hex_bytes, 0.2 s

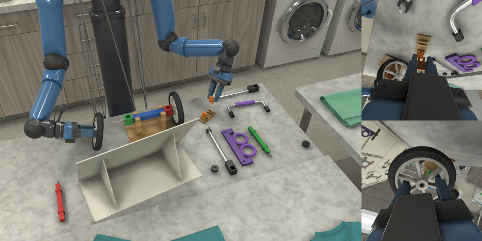R -325 966 976, 94 28 21, -33 50 80, 61. L 145 974 1199, -29 88 -37, 79 0 -62, 23. Base. Camera 1062, 0 68 73, 100 0 0

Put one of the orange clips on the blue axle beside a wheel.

78D89388481769E8CE857800800800800800800E45800800800
